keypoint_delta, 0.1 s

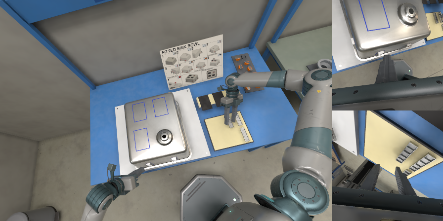R 266 948 313, 0 75 -66, 85 35 40, 46. L -232 811 33, 31 87 38, 93 -35 4, 0. Base. Camera 1018, -12 91 39, 99 13 0

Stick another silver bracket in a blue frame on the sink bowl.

R539523484519490486532464468 L500500500 B500500500
